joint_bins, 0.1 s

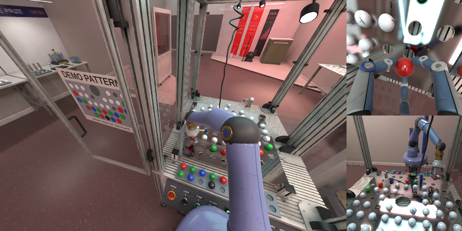R joints -16 41 19 88 -34 44 -107, 587 239 127, 28 -6 -96, -90 34 -28, 37, tips 0 -26 146, 24 14 146, -22 13 145. Torso joints 542. Base. Head 20 39. Camera 20 181 778, 73 27 -63, 34 -94 0

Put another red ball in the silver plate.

127 139 130 110 124 131 115 40 128 128 128 128 128 128 128 128 128 128 128 128 128 128 128
